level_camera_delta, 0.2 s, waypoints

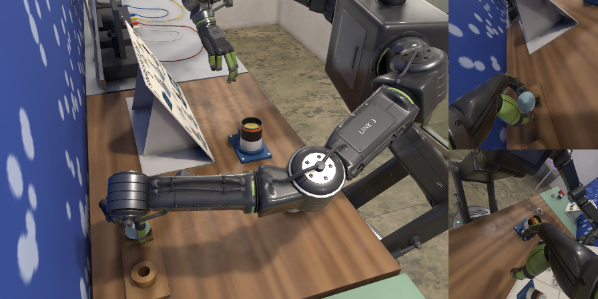R -8 515 1024, 0 100 0, 59 0 -81, 76, tips 14 1 124, 23 92 125, 6 93 125, -10 40 66, -22 39 59. L -187 614 515, 0 100 0, 48 0 -88, 45, tips 15 -16 125, 24 -77 125, 6 -76 125, -10 -42 56, -22 -42 51. Base. Camera 658, 0 62 78, 100 0 0

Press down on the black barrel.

R500500500500500500499t500500500i500501499m500501500r500500500l500500500 L501497500500500500485t501491499i499505500m500504499r500500500l500500500 B500500500
